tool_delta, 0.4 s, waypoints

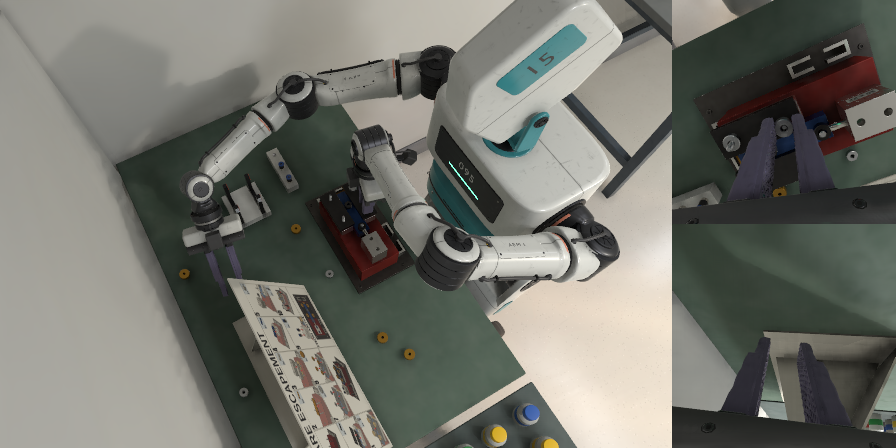R -257 1233 415, 22 75 -63, 95 0 32, 30. L 57 1165 598, 0 100 0, 24 0 -97, 18. Base. Camera 2118, -1 91 42, 100 1 0

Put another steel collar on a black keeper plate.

R500500500 L500500510500500500482 B500500500
